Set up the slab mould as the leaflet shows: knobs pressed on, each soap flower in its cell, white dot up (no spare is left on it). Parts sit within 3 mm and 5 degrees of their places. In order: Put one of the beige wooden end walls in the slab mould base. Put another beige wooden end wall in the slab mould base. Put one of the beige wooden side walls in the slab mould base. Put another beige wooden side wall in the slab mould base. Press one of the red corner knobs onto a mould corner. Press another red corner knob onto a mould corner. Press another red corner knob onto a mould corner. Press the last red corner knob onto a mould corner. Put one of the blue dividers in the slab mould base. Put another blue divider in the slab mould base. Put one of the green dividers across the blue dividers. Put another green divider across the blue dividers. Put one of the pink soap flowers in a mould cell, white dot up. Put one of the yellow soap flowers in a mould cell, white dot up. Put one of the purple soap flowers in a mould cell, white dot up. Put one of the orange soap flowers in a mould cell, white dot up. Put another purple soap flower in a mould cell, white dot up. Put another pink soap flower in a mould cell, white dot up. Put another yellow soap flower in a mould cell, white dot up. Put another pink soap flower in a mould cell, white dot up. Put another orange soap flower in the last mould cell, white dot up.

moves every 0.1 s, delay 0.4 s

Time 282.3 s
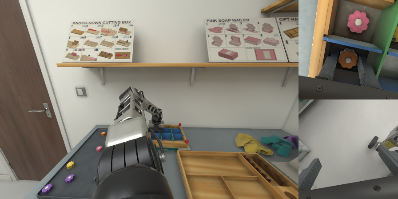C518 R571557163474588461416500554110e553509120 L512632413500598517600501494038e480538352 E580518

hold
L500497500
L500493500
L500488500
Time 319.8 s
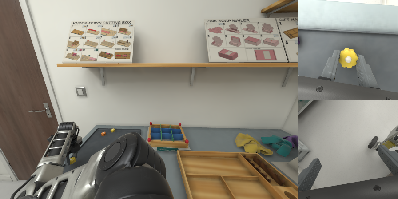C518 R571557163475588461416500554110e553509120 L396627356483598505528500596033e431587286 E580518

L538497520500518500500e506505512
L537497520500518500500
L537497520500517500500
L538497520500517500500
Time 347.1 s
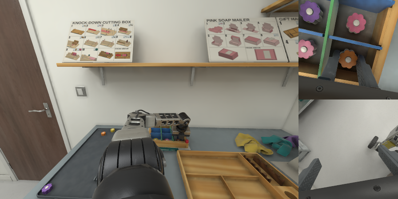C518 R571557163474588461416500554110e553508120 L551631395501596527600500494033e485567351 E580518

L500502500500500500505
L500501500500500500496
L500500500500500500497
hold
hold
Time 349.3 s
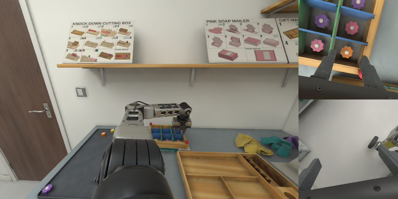C518 R571558163474588461416499554110e553509120 L550612395502595530600500494077e482557353 E580518

L480470509516500499500
L483472508515500499500
L485476507513500500500
L488482506510500500500
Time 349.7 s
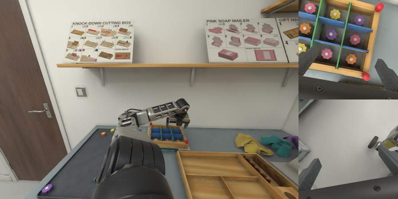C518 R571558163474588461416500554110e553509120 L542599398503586551600500494110e474567349 E580518

L492487504507500500500
L496493502
L499497501501499500500
hold
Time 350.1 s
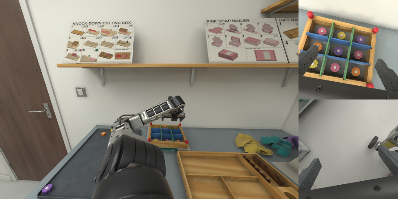C518 R571558163474588461416500554110e553509120 L536589401504576565600500493110e469572345 E580518

hold
hold
hold
hold
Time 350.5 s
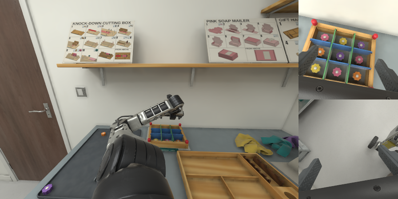C518 R571558163474588461416500554110e553509119 L535588401504574567600500494110e468573345 E580518

hold
hold
hold
hold
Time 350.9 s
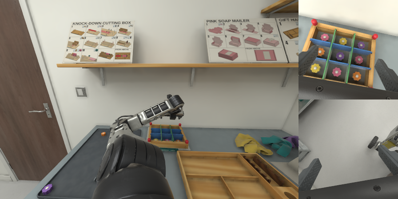C518 R571558163474588461416500554110e553509119 L535588401504574567600500494110e469573345 E580518

hold
hold
hold
hold
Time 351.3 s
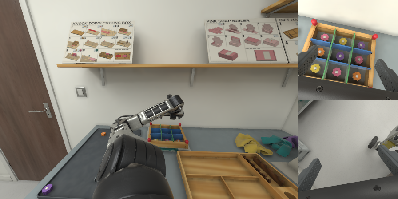C518 R571558163474588461416500554110e553509119 L535588401504574567600500494110e469573345 E580518

done
